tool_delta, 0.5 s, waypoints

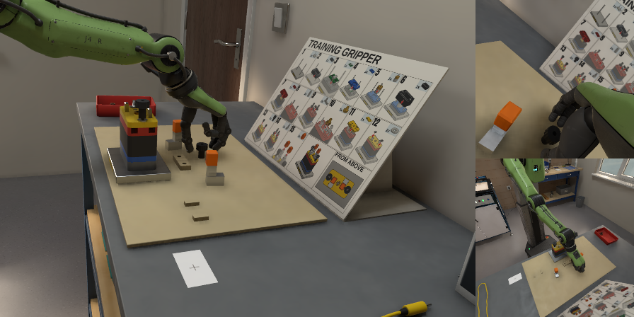R -48 303 854, 0 100 0, 86 0 51, 42, tips 15 19 124, 24 75 126, 6 76 125, -10 40 66. Base. Camera 340, 3 36 93, 100 -9 0

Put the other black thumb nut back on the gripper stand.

R500500500500500501490t500504500i500494499m500495500r500500500 B500500500
